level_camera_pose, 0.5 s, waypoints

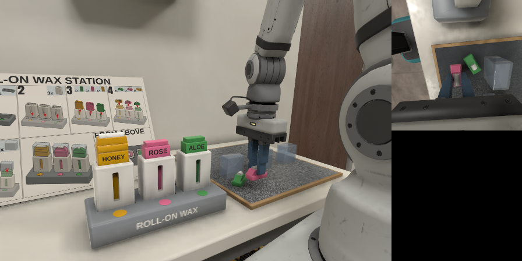R 150 197 524, 0 100 0, -53 0 85, 17. Camera 261, 1 21 98, 100 -3 0
R537549381500600500447500585017

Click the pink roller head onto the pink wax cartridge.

R527521378500600500448500585000
